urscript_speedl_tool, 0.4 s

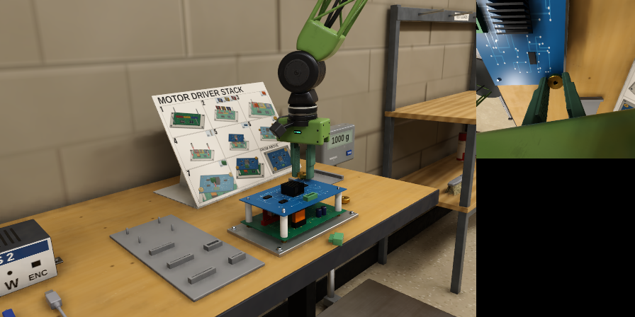R 136 284 860, 0 100 1, -81 0 58, 24. Base. Camera 1157, -1 26 97, 100 5 0

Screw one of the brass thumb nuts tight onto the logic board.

speedl(in_tool([0.000, -0.001, 0.000, 0.00, -0.01, 1.54]), a=5)
rq_move(254)
set_base([0.000, 0.000, 0.000])
